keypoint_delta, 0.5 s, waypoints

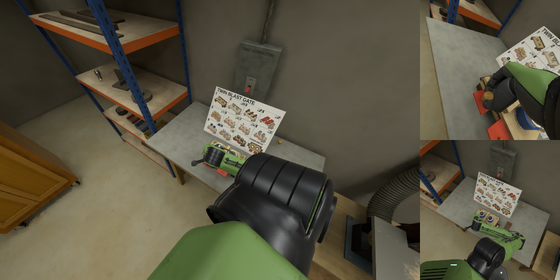R -10 650 383, 0 100 0, -12 0 99, 17, tips 15 28 124, 24 60 125, 6 61 125, -10 43 56. Base. Head -49 52. Camera 743, 0 78 62, 100 0 0

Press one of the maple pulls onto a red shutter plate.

R500507499499500515502500487t500512497i499495498m500493497r500500501 B500500500
